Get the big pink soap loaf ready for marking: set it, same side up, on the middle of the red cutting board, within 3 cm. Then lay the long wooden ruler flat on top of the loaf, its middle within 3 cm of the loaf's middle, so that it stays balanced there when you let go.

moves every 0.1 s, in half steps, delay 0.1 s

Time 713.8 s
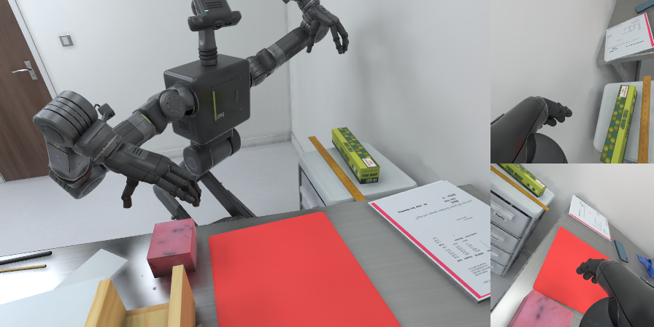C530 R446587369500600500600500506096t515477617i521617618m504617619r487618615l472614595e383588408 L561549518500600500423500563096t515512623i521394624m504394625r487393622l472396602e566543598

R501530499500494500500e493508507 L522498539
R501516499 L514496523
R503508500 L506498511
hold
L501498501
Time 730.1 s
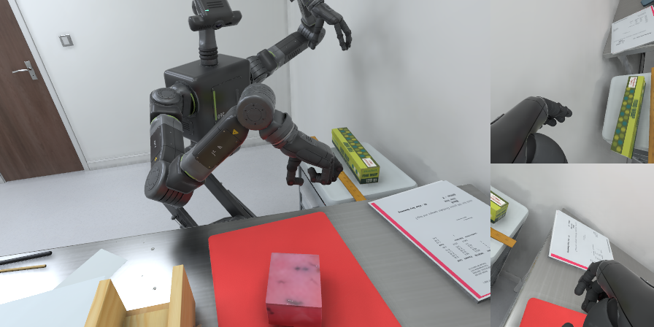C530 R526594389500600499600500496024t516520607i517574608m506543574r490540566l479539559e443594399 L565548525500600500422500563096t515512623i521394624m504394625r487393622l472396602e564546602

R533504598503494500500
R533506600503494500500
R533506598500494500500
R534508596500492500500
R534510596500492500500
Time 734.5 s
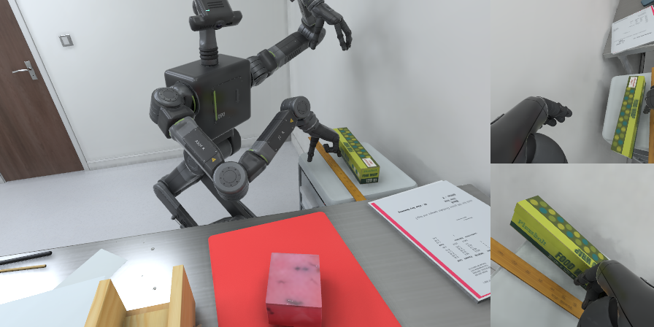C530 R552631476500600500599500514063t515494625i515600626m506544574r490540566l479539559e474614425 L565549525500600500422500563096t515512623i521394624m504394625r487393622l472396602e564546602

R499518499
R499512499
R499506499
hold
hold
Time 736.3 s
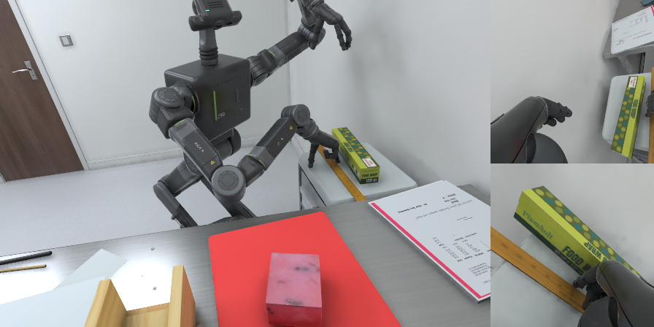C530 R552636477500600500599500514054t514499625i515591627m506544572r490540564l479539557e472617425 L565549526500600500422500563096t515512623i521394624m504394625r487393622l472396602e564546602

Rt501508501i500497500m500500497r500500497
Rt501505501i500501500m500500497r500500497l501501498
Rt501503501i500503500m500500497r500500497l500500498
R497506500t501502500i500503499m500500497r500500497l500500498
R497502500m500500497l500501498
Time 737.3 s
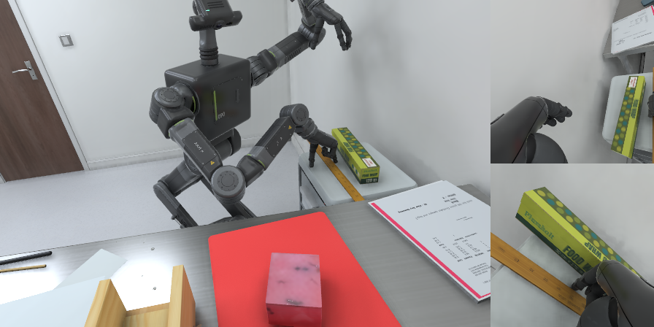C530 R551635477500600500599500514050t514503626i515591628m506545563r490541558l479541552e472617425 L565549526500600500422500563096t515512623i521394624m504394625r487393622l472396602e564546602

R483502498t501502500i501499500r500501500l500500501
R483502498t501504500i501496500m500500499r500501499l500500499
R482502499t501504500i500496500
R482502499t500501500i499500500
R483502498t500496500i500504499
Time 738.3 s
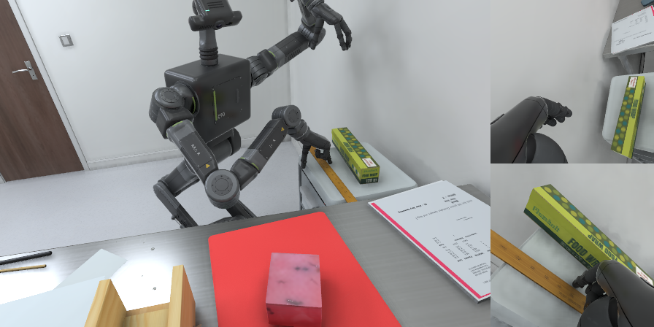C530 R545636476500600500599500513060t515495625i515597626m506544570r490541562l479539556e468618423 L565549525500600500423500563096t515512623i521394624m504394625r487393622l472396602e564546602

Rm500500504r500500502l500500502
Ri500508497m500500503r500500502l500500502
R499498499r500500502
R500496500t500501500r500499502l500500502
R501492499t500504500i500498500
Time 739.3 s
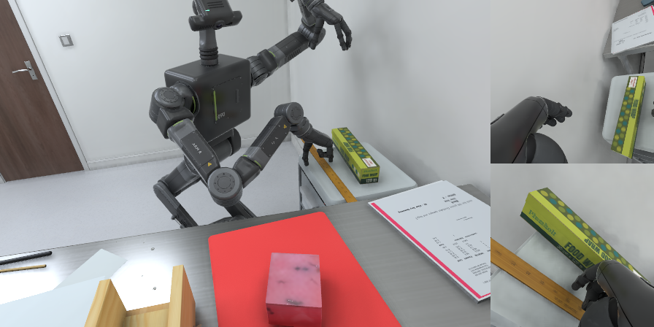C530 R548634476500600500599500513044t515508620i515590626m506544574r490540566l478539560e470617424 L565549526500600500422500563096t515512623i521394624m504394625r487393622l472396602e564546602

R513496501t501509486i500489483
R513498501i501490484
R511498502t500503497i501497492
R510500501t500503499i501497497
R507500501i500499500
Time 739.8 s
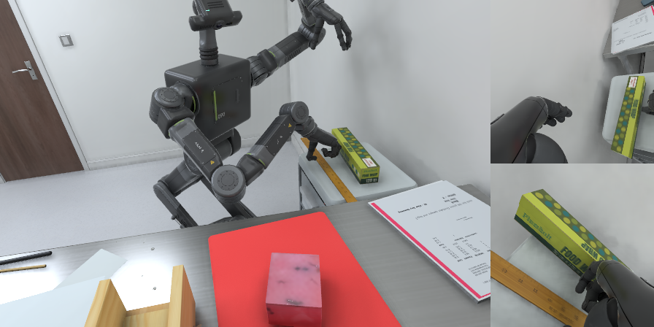C530 R551634476500600500599500513028t516518606i516577608m506544574r490540566l478539560e473616425 L565549525500600500422500563096t515512623i521394624m504394625r487393622l472396602e564546602

R504500498t500500501
R501500499t500502500i500497499
Rt500508498i501491497m500500497r500500498l501500498
Rt500501500i500499500m500500501r500501500l501500500
Rt500498500m500500501
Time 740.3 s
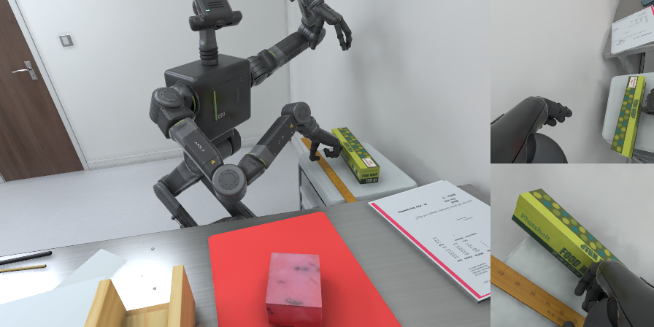C530 R552634476500600500599500513019t516524605i517571606m506544573r490540565l479539559e473616425 L565549525500600500422500563096t515512623i521394624m504394625r487393622l472396602e564546602

Rt500496501r500500501l500500501
Ri500501500
R497498500
R497502500
R497508500
R497514500e496502499
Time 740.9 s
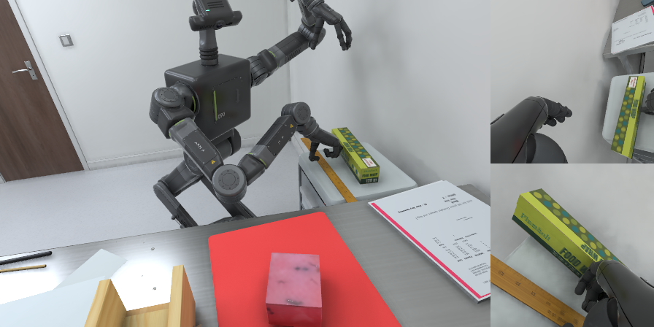C530 R552634476500600500599500514024t516520606i516574607m506544574r490540566l479539560e473616425 L565549525500600500422500563096t515512623i521394624m504394625r487393622l472396602e564546602

R497518500e494502497
R499518499500498500500
R497516500
R497512500
R499508501
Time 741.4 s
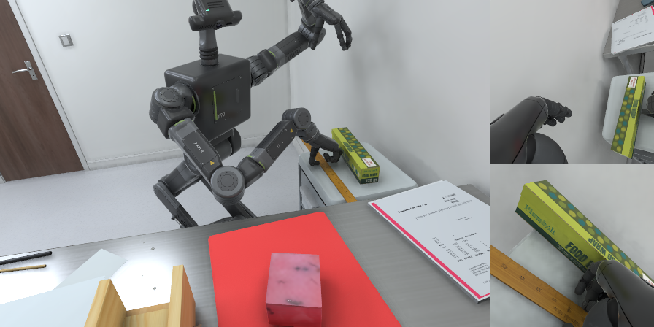C530 R552639476500600500599500514025t516520606i516574607m506544574r490540566l479539560e471617425 L565549525500600500422500563096t515512623i521394624m504394625r487393622l472396602e564546602

R499504501
hold
hold
Rt500503500i500497501
Rt501504500i501496501
hold
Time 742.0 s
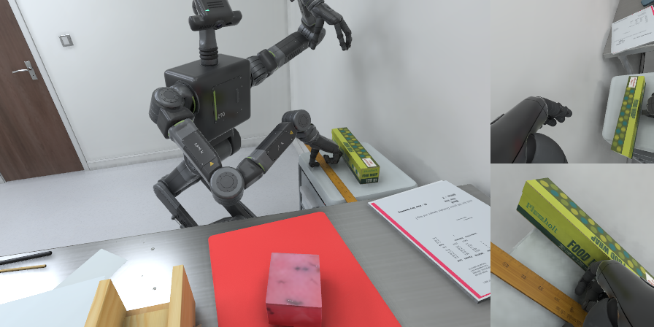C530 R552640477500600500599500514022t516521606i517573607m506544574r490540566l479539560e471618425 L565549525500600500422500563096t515512623i521394624m504394625r487393622l472396602e564546602

Rt501504500i501496501
Ri500496501
Ri500496501
R496502499t500502500i500495501
Rt500503500i500498500
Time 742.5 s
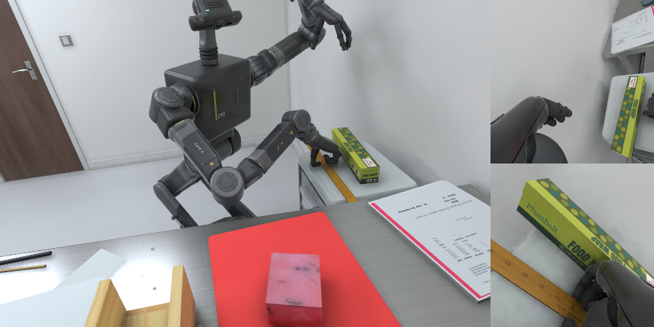C530 R552640477500600500599500514015t517526606i518567607m506544574r490540566l479539560e471618425 L565549526500600500422500563096t515512623i521394624m504394625r487393622l472396602e564546602

Rt500500499
Rt500502498i500497498m500500497r500500497l500500497
Rt500502499
Rt500503499i500496499m500500497r500500497l501500497
Rm500500497r500500497l501501498
Rm500500497r500500497l501501498
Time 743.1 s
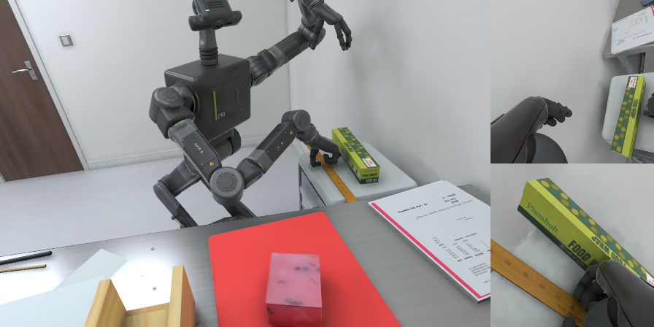C530 R552640477500600500599500514014t517526606i517566607m506544571r490540563l479539556e471618425 L565549525500600500423500563096t515512623i521394624m504394625r487393622l472396602e564546602

Ri501495499m500500497r500500497l500500498
R499500499m500500497r500500497l500500498
R499496499
R497492500m500500497r500501498l500501498
R497486500
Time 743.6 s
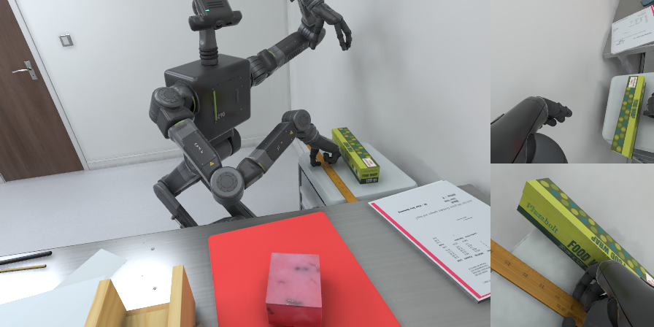C530 R552640476500600500599500514014t517526606i518566608m506544566r490540559l479540553e471618425 L565549525500600500422500563096t515512623i521394624m504394625r487393622l472396602e564546602

R497482500
R497480500m500501500r499502499
R497478500
R497478500
R497480500
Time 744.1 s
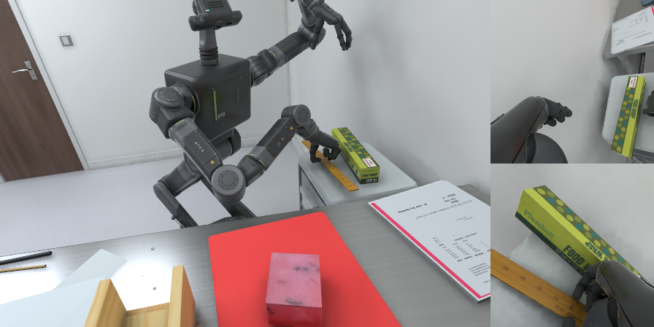C530 R552636477500600500599500514014t517527606i518566608m506545565r490542557l478541552e472616425 L565549525500600500422500563096t515512623i521394624m504394625r487393622l472396602e564546602

hold
hold
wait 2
R497494500
R497488500
R499486499
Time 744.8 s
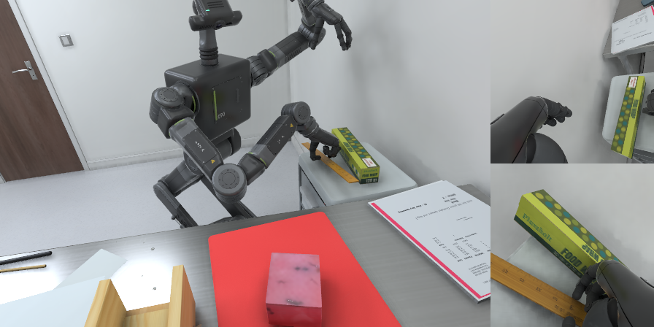C530 R552633477500600500599500514014t517527606i518566608m506545565r490542557l478541552e473615425 L565549525500600500422500563096t515512623i521394624m504394625r487393622l472396602e564546602

R499486499
R499488499
R497488500
hold
hold
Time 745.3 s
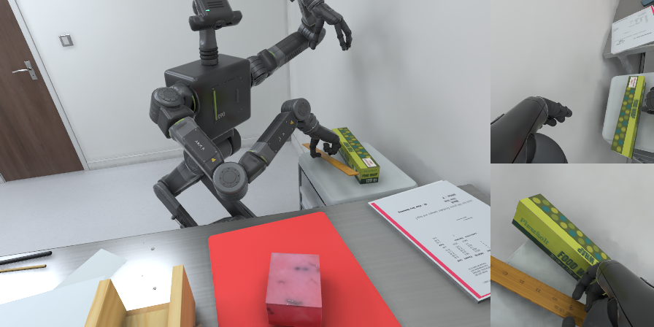C530 R552631476500600500599500514014t518527606i518566608m506545565r490542557l478541552e474614425 L565549525500600500422500563096t515512623i521394624m504394625r487393622l472396602e564546602

hold
hold
hold
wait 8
R499494499
R499488499503500500500
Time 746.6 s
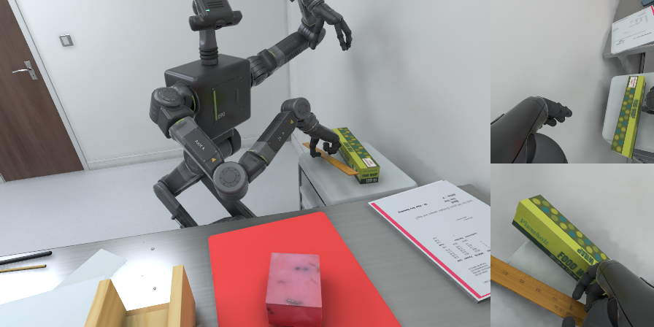C530 R552631476500600500599500514014t518527606i518566608m506545565r490542557l478541552e474613425 L565549525500600500422500563096t515512623i521394624m504394625r487393622l472396602e564546602

R497480500506500500500
R497474500506500500500
R499466499506500500500
R497464500507500501500
R497464497510500501500
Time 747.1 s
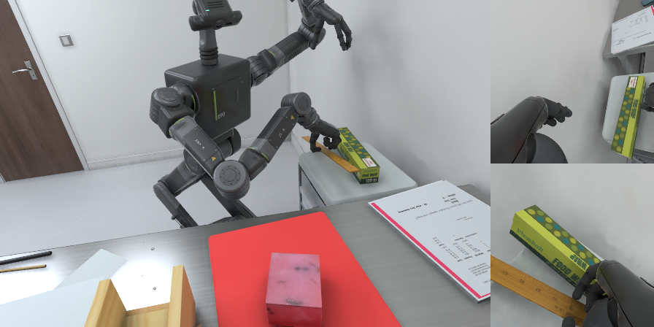C530 R552624477499600506599500514014t518527606i518566608m506545565r490542557l478541552e475611424 L565549525500600500422500563096t515512623i521394624m504394625r487393622l472396602e564546602

R498464496510500501500
R498464493510500501500
R497464492510502501500
R495468490509502502500
R495470490507500501500
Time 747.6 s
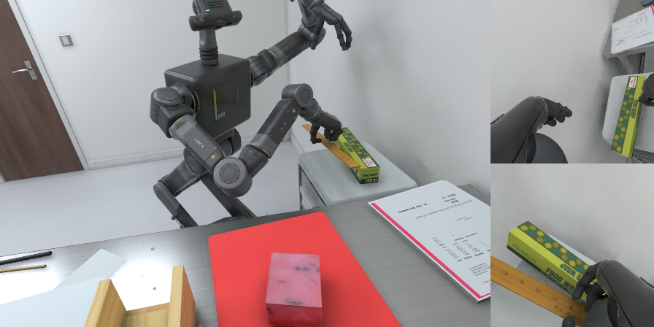C530 R552615475498599514599500513014t518527606i518566608m506545565r490542557l478541552e476609423 L565549525500600500422500563096t515512623i521394624m504394625r487393622l472396602e564546602

R497478494506500500500
R497484494
hold
hold
hold
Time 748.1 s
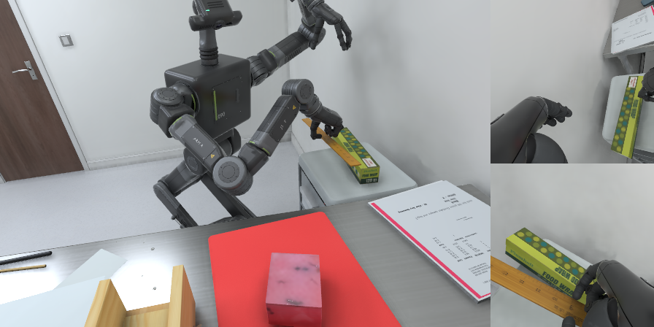C530 R552612474498599517599500513014t518527606i518566608m506545565r490542557l478541552e477608422 L565549525500600500422500563096t515512623i521394624m504394625r487393622l472396602e564546602

R496496499
R496494496
R495492493
R494490492500502500500
R492488488e494488486
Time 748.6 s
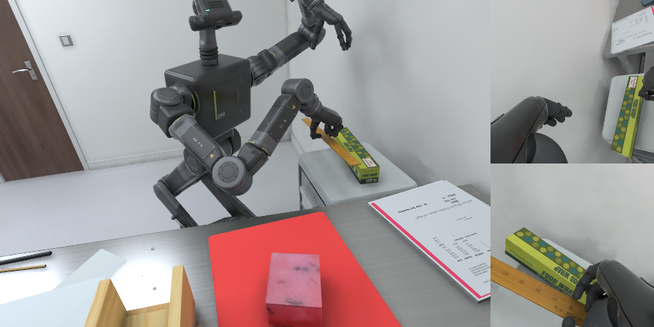C530 R551611473498599517599500513014t518527606i518566608m506545565r490542557l478541552e476607422 L565549525500600500422500563096t515512623i521394624m504394625r487393622l472396602e564546602

R492484482e490480478
R490480478501502499500e487472472
R488478475e486476477
R485476472500502500500
R484474470
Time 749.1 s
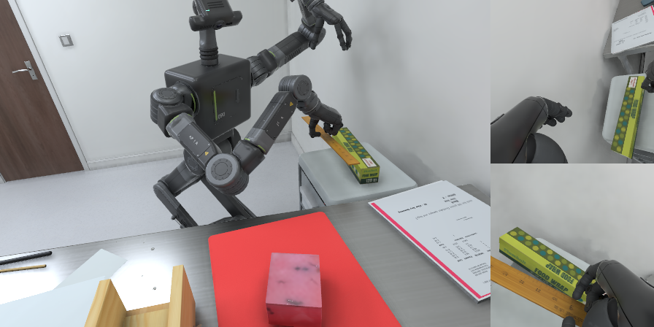C530 R549606467499598517599499511014t518527606i518566608m506545565r490542557l478541552e473601416 L565548525500600500423500563096t515512623i521394624m504394625r487393622l472396602e564546602

R484474464501504501500
R481476456
R478478450500504500500
R476480446500504500500
R478480444500506500500
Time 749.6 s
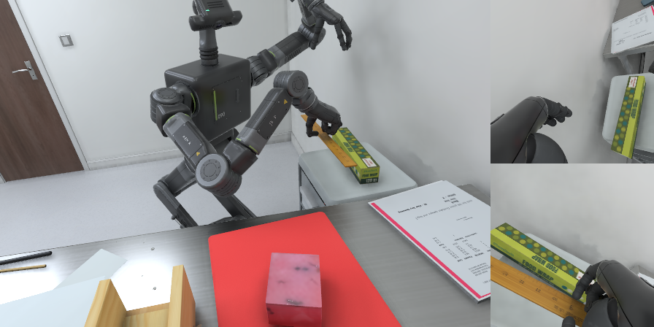C530 R545601457499598518600500508014t518527606i518566608m506545565r490542557l478541552e469599412 L565549525500600500422500563096t515512623i521394624m504394625r487393622l472396602e564546602

R476480440500506500500
R476480435500506500500
R476484432500506500500
R476486429500506500500
R473488429500506500500
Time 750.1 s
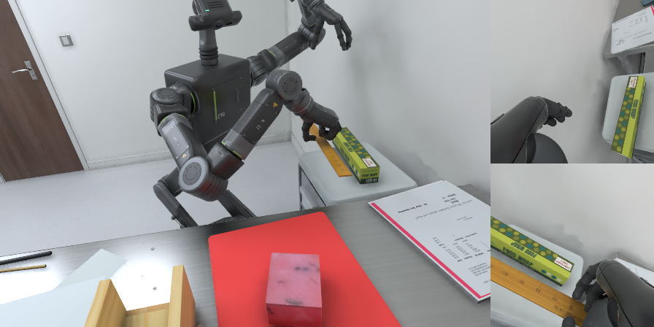C530 R539597438500598518600500502014t518527606i518566608m506545565r490542557l478541552e458597405 L566549525500600500423500563096t515512623i521394624m504394625r487393622l472396602e564546602

R473492429500506500500
R474494428500506500500
R474498428497506500500
R473498429497506500500
R471498431500506500500
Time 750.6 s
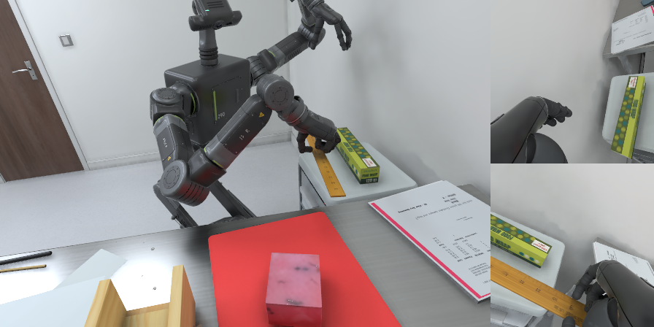C530 R534596421501598517600500497014t518527606i518566608m506545565r490542557l478541552e450596401 L565549525500600500422500563096t515512623i521394624m504394625r487393622l472396602e564546602

R471498431500506500500
R474498430500506500500
R476498429500508500500
R474498428500508500500
R474496430500506500500
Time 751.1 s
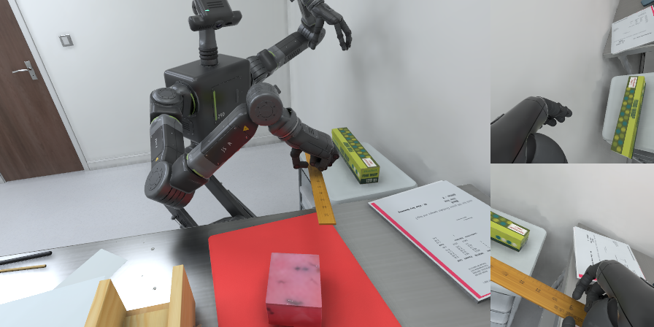C530 R527596400502598518600500491014t518527606i518566608m506545565r490542557l478541552e440594398 L565549525500600500422500563096t515512623i521394624m504394625r487393622l472396602e564546602

R474496430499506499500
R476496429499508499500
R474498428499508501500
R474498428500506500500
R474496430499506499500
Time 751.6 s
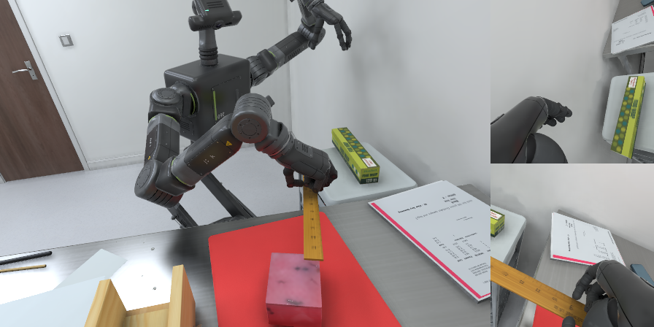C530 R521596380503598518599500485014t518527606i518566608m506545565r490542557l478541552e436591397 L565549525500600500422500563096t515512623i521394624m504394625r487393622l472396602e564546602

R476496432499506499500
R474496433499506501500
R476498435499506501500
R476498435499506499500
R477500436499506499500
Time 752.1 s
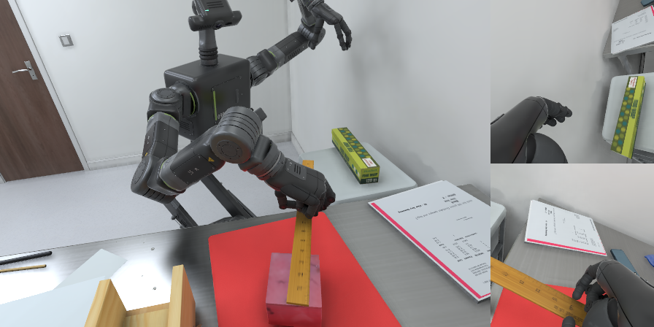C530 R516596364503598517598500480014t518527606i518566608m506545565r490542557l478541552e435588396 L565549525500600500422500563096t515512623i521394624m504394625r487393622l472396602e564546602

R477502439500506500500
R480506444500506500500
R482508448
R482510454497504500500
R483510460499504501500
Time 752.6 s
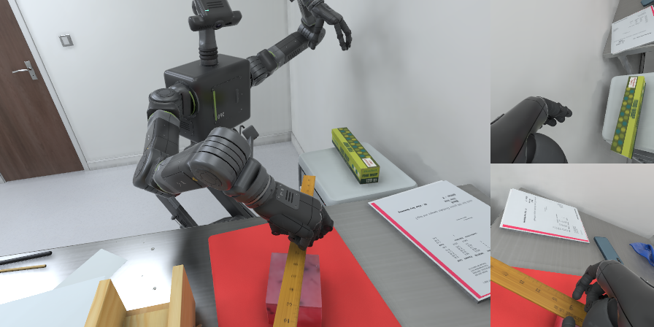C530 R511598348505598518597500476014t518527606i518566608m506545565r490542557l478541552e438583396 L565549525500600500422500563096t515512623i521394624m504394625r487393622l472396602e564546602

R486510465499504501500
R489510468
R490508469499502499500
R490504475499502499500
R492502479
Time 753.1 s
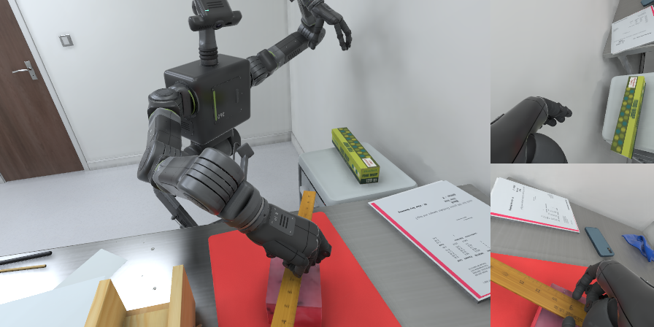C530 R507601338505598517596500473014t518527606i518566608m506545565r490542557l478541552e442578396 L565549525500600500422500563096t515512623i521394624m504394625r487393622l472396602e564546602

R494502483500502500500
R495500490
R495500493
hold
R499498499
